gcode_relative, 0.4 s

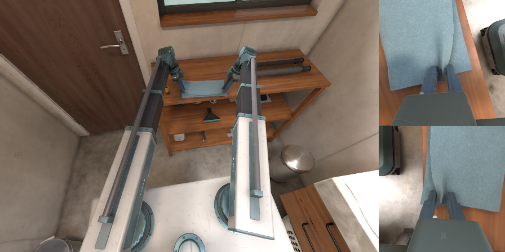R 678 -324 882, 1 30 -95, 100 -9 -2, 18. L 715 -76 882, -9 -30 -95, -98 21 3, 15. Camera 31 -11 1557, 53 -8 -85, -15 -99 0

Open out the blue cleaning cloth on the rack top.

T1 G91 G1 X5.2 Y-1.1 Z0.0 A0.1 B0.0 C0.1 S0.0
T2 G91 G1 X6.4 Y-1.8 Z0.0 A0.3 B0.1 C0.0 S7.1
